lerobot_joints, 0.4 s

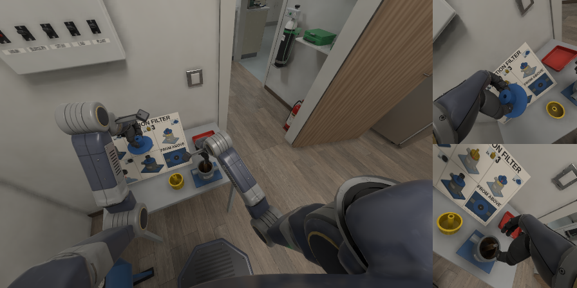R joints -8 19 -15 102 -2 -83 10, 494 -58 182, 0 0 -100, 97 23 0, 44, tips 15 17 124, 24 76 125, 6 76 125, -10 40 66, -21 39 60. L joints -3 41 -2 107 -1 -111 3, 520 172 332, 0 0 -100, -100 0 0, 26, tips 15 -25 124, 24 -66 126, 6 -66 125, -10 -43 56, -22 -42 51. Torso joints 695. Base. Camera 107 -18 750, 61 -16 -78, -25 -97 0
{"right_j1.pos": -7.6, "right_j2.pos": 18.5, "right_j3.pos": -15.1, "right_j4.pos": 101.7, "right_j5.pos": -1.5, "right_j6.pos": -83.2, "right_j7.pos": 9.8, "right_grip.pos": 46, "right_thumb_x.pos": 15.3, "right_thumb_y.pos": 17.2, "right_thumb_z.pos": 124.3, "right_index_x.pos": 23.8, "right_index_y.pos": 76.3, "right_index_z.pos": 125.2, "right_middle_x.pos": 5.9, "right_middle_y.pos": 76.5, "right_middle_z.pos": 124.9, "right_ring_x.pos": -10.0, "right_ring_y.pos": 40.2, "right_ring_z.pos": 66.0, "right_little_x.pos": -21.4, "right_little_y.pos": 38.9, "right_little_z.pos": 59.5, "left_j1.pos": -2.5, "left_j2.pos": 41.1, "left_j3.pos": -1.8, "left_j4.pos": 106.8, "left_j5.pos": -1.4, "left_j6.pos": -110.9, "left_j7.pos": 3.4, "left_grip.pos": 27, "left_thumb_x.pos": 14.6, "left_thumb_y.pos": -25.2, "left_thumb_z.pos": 124.4, "left_index_x.pos": 24.4, "left_index_y.pos": -66.5, "left_index_z.pos": 125.8, "left_middle_x.pos": 6.5, "left_middle_y.pos": -65.9, "left_middle_z.pos": 125.0, "left_ring_x.pos": -10.1, "left_ring_y.pos": -42.8, "left_ring_z.pos": 55.9, "left_little_x.pos": -22.0, "left_little_y.pos": -41.9, "left_little_z.pos": 50.5, "t1.pos": 694.9, "forward.pos": 0.0, "left.pos": 0.0, "turn_left.pos": 0.0}

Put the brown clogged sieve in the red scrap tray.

{"right_j1.pos": -9.3, "right_j2.pos": 18.3, "right_j3.pos": -15.5, "right_j4.pos": 101.0, "right_j5.pos": -5.6, "right_j6.pos": -83.3, "right_j7.pos": 16.1, "right_grip.pos": 46, "right_thumb_x.pos": 15.8, "right_thumb_y.pos": 16.9, "right_thumb_z.pos": 124.3, "right_index_x.pos": 23.7, "right_index_y.pos": 75.5, "right_index_z.pos": 125.1, "right_middle_x.pos": 5.8, "right_middle_y.pos": 75.7, "right_middle_z.pos": 124.8, "right_ring_x.pos": -10.0, "right_ring_y.pos": 40.2, "right_ring_z.pos": 65.8, "right_little_x.pos": -20.7, "right_little_y.pos": 39.0, "right_little_z.pos": 59.0, "left_j1.pos": 1.1, "left_j2.pos": 41.3, "left_j3.pos": 0.0, "left_j4.pos": 106.3, "left_j5.pos": 0.7, "left_j6.pos": -110.6, "left_j7.pos": -0.6, "left_grip.pos": 12, "left_thumb_x.pos": 16.6, "left_thumb_y.pos": -41.0, "left_thumb_z.pos": 120.2, "left_index_x.pos": 22.6, "left_index_y.pos": -56.6, "left_index_z.pos": 122.9, "left_middle_x.pos": 6.4, "left_middle_y.pos": -60.0, "left_middle_z.pos": 123.1, "left_ring_x.pos": -10.2, "left_ring_y.pos": -43.0, "left_ring_z.pos": 55.8, "left_little_x.pos": -21.7, "left_little_y.pos": -41.9, "left_little_z.pos": 50.4, "t1.pos": 694.9, "forward.pos": 0.1, "left.pos": 0.0, "turn_left.pos": 0.0}
